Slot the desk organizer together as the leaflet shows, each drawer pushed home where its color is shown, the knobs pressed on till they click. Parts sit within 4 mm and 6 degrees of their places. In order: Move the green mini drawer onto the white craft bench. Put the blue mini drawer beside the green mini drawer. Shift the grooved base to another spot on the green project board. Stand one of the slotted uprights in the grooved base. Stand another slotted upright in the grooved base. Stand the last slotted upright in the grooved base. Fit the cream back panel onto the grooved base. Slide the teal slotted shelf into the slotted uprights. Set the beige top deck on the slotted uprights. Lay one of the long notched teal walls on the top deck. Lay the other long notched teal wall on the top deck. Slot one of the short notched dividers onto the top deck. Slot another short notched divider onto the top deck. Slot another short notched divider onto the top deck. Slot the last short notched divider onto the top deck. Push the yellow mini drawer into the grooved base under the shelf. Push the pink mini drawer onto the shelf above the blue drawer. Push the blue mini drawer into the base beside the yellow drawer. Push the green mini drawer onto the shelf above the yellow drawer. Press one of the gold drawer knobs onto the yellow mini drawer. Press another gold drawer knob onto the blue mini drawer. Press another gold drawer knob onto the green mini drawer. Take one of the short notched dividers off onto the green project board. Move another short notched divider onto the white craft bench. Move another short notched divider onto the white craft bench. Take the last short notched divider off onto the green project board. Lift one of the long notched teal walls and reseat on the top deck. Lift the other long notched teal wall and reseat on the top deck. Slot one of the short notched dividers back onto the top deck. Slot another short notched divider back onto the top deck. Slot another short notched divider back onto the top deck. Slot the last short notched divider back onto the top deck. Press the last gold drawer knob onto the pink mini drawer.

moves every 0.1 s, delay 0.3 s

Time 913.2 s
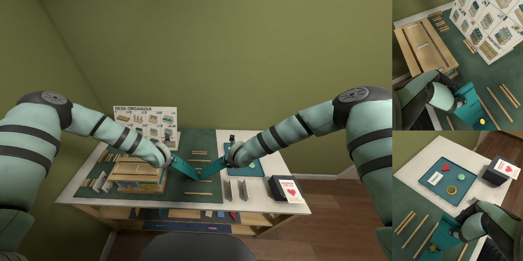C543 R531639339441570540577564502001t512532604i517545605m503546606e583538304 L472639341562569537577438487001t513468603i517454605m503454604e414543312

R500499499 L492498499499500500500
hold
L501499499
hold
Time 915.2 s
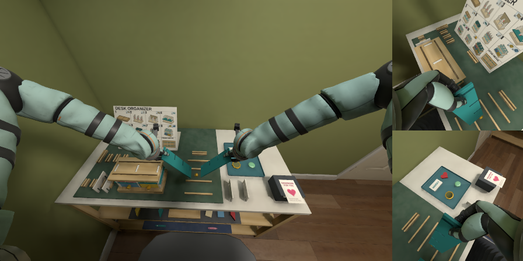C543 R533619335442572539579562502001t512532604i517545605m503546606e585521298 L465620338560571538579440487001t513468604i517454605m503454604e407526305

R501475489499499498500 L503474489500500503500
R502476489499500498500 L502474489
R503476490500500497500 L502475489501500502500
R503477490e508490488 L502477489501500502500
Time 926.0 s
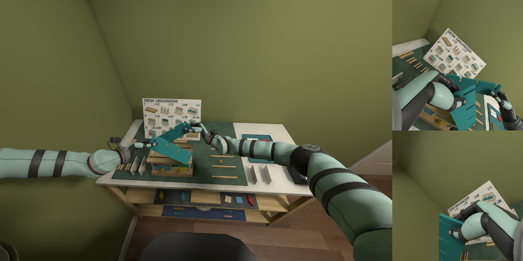C543 R487608370400500507507500600001t513532604i519545605m503546605e579579300 L453607344594519529535461415001t512468604i516454605m503454604e373548278

R500498498501499500500 L497500502507505498500
L497500503507505498500
R501498499i500490496m501496498 L497500503506505498500
L497499503506505499500
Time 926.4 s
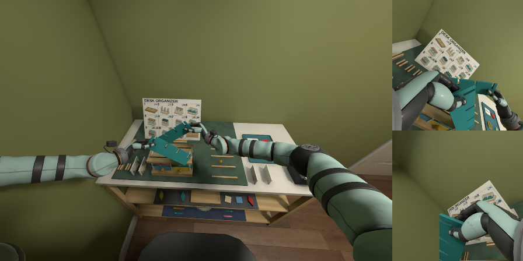C543 R487608370400500507507500600001t513532604i518546605m503545605e579580300 L452609345596513523527468409001t512468604i516454605m503455604e371554275

L497499503507506499500
L498499504507506498500
L498499504506505498500
R501499499 L498498504506505498500
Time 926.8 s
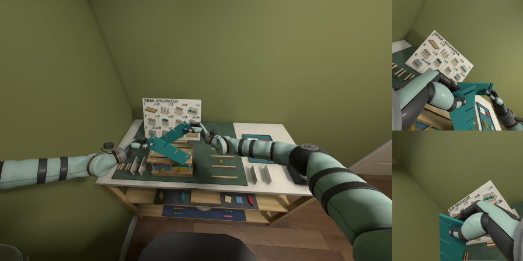C543 R487608370400500506506500600001t513532604i519545605m503546605e578579301 L450609347598509517519476405001t512468604i516454605m503455604e371558274

L498498505506506499500
L498497505507506499500
R501498498 L498497505506505498500
L498497505506505498500
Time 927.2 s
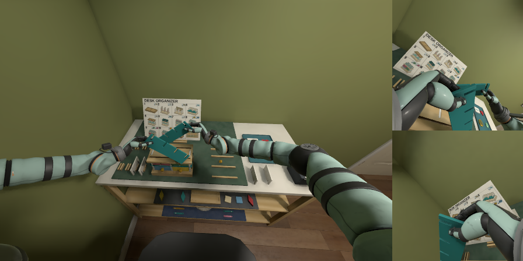C543 R487609370400500506506500600001t513532604i519545605m503546605e578579301 L448609349600504509509485402000t512468604i516454605m503455604e372560277

L499497505506505499500t500485494i501508497m501504499
L499497504505504499500
L500497503504503499500
L501498502503502499500
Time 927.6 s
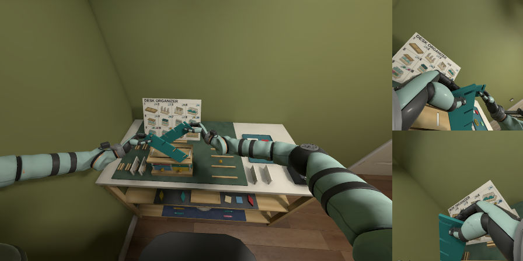C543 R487609370400500506506500600001t513532604i519545605m503546605e578579301 L447609352600501500500494400000t512468604i516454605m503455604e375562280

L500498501502501500500
hold
L501498498500500500500
Rt503514495i498491496m500495498 Lt502486494m500506497
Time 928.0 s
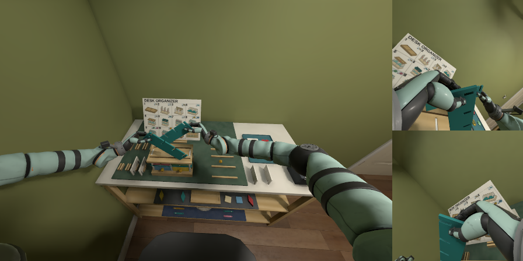C543 R487609370400500506506500600001t513532604i519545605m503546605e578579300 L447608353600500495495500400001t511467604i518454605m504454605e377564282

hold
hold
hold
L502497499
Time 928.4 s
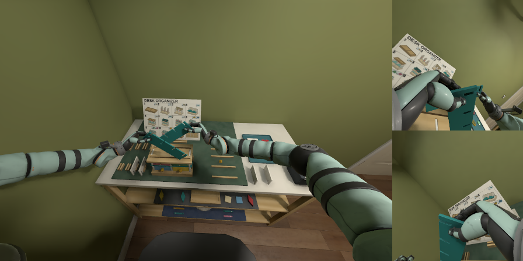C543 R487609370400500506506500600001t513532604i519545605m503546605e578579301 L446608353600500495495501400001t511467604i518454605m504454605e377564282

R502497498
hold
R501498498
hold
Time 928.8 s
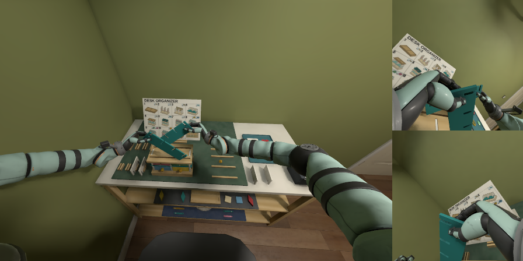C543 R487609370400500506506500600001t513532604i518546605m503545605e578579300 L446608353600500495495501400000t512467604i518454605m503454605e377564282

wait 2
R501497498 L502497498
R501496498 L502495498
R501496498 L502494499
R500496498 L502494499
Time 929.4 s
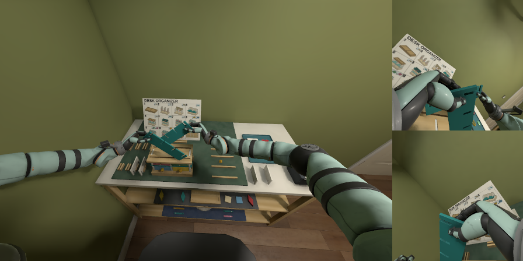C543 R487608370400500506506500600001t513532604i518546605m503545605e579579300 L447608353600500495495501400000t512467604i518454605m503454605e377563282

R499496499 L503494499
R497497499t501513495 L504494499t503486495i499509497m500506497
R495498499 L505495499
R495498498501501501500 L506496499500499500500
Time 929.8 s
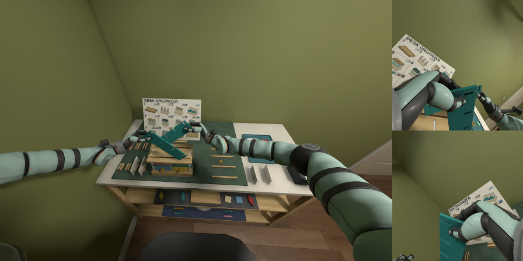C543 R487607370400500506506500600001t513532604i518546605m503545605e579579301 L447606353600500495495501400000t512467604i518454605m503454605e376563282

R495497498 L507497499
R494498498501501500500 L507498499500499500500
R493499498 L507498499500498500500
R494499499501501500500 L507498499
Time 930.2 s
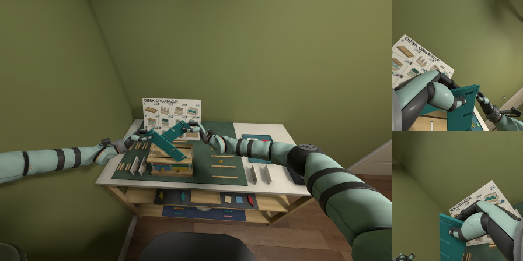C543 R485607370400500507507499600001t513532604i518545605m503545605e577580301 L449605354600500496496501400000t513467604i517454606m503454605e376562282

R494498499502500500500 L507498499500499500500
R493498498 L508498500500499500500
R493499498501501500500 L508498500499499500500
R494499498 L508498499499499500500
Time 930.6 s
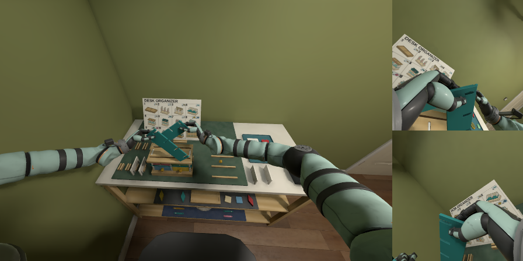C543 R481607370400500508508497600001t513532604i518545605m503545605e575581301 L452605354600500498498501400000t513467604i517454606m503454605e376563282

R494499498501501501500 L508498499500498500500
R493498499 L507498499
R493497499501500500500 L507498498500499500500
R495497499 L506499499500499500500
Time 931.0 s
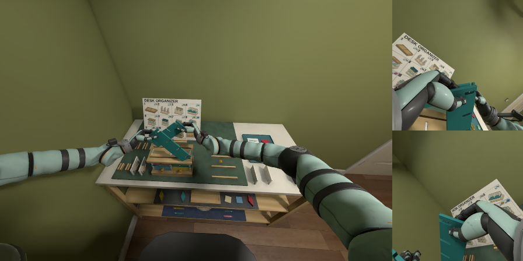C543 R478608370400500509509496600001t513532604i518545605m503545605e572582301 L455605354600500499499500400000t513467604i517454606m503454605e377564283

R497498498501501500500 L505499499
R498498498 L504498499
R499498499 L504498499
L503498498500499500500
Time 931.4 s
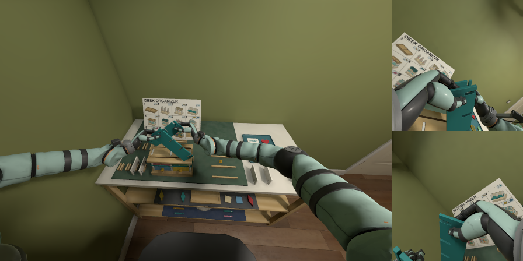C543 R475607371400500509509495599001t513532604i518545605m503545605e569583301 L457605354600500501501500400000t513467604i517454606m503454605e377565283

L501498498
hold
hold
Lt501487495i500510496
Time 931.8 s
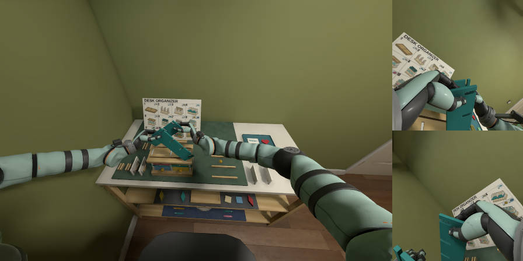C543 R474608371400500510510494599001t513532604i518545605m503545605e568583301 L458605354600500502502500400000t513467604i517454606m503454605e377566283

hold
R501499498
L502497499
R501499498
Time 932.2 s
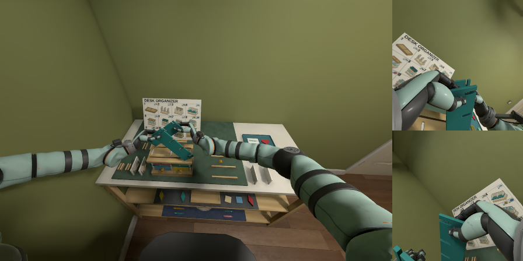C543 R474608371400500510510494599001t513532604i518545605m503545605e568583301 L458605354600500502502500400000t513467604i517454606m503454605e377566283

R501499498 L501496499
R501500498
L501497498501500500500
R501500499 L502497498
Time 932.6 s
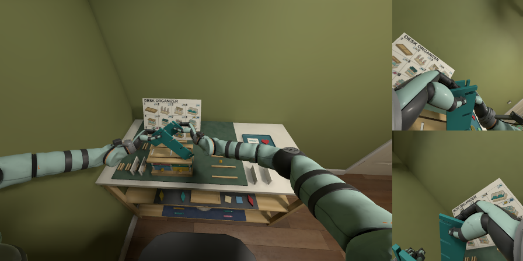C543 R474608371400500510510494599001t513532604i518545605m503545605e568584301 L458605354600500502502500400000t513467604i518454606m503454605e377565283

L502497498502500500500
R501500498 L503497499
R501500498 L503498499502500500500
R501500498
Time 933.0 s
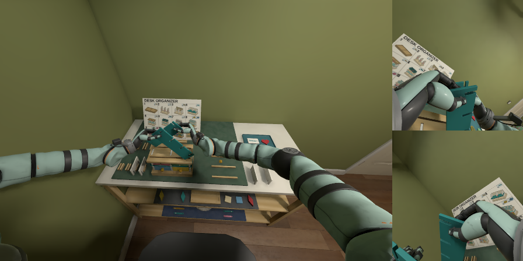C543 R474609371400500510510494599001t513532604i518545605m503545605e567584301 L458604354600500502502501400000t513467604i518454606m503454605e377565283

R501500498 L502499498502500499500
hold
R500499498 L502498498502500500500
R500500498 L503498499
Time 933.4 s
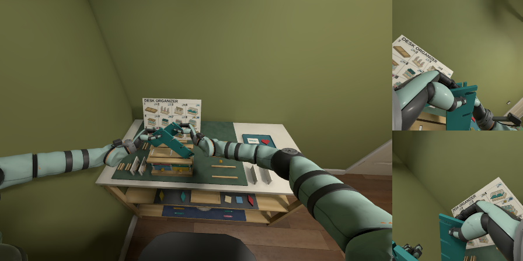C543 R474610371400500510510494599001t513532604i518545605m503545605e567584301 L458604354600500502502503400000t513467604i518454606m503454605e378566283

R501500498 L503498499502500500500
R501500498
R501500498 L502499498501500500500
L502499498502500500500
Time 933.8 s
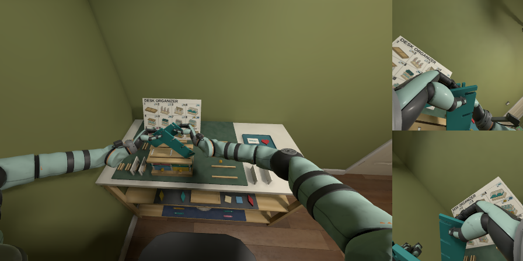C543 R474610371400500510510494599001t513532604i518545605m503545605e567585301 L459604354600499502502506400000t513467604i518454606m503454605e378567283

R501499498 L501498499
hold
R501499498 L502498499501500500500
Rt500513495m501496498
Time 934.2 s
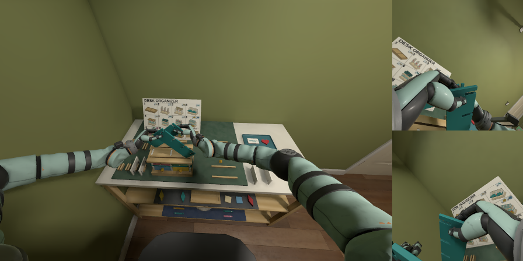C543 R474611370400500510510494599001t513532604i518545605m503545605e566585301 L459604354600499502502508400000t513467604i518454606m503454605e378568283

hold
hold
Li499511495
hold
